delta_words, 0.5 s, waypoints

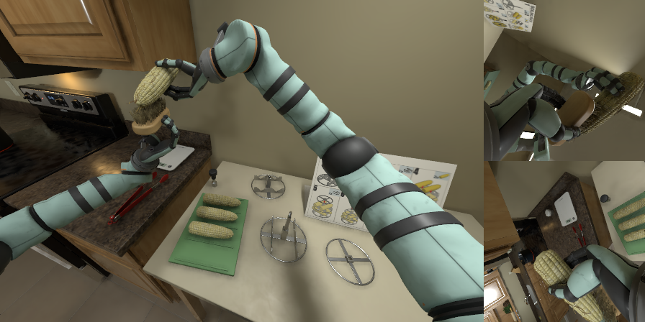R -181 66 414, -98 -19 2, -17 93 32, 33, tips 14 15 104, 18 61 105, 5 61 105. L -188 139 336, 8 -98 -16, -100 -8 3, 38, tips 11 -12 104, 17 -62 105, 4 -63 105. Base. Camera 1446, 0 60 80, 100 -1 0

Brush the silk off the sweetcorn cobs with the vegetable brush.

R down 2 tipaway 0 close 15t500541483i499473489m500485495 L right 4 near 6 cw 2 tipright 4 close 15t504470491i501520495m500510497 B500500500
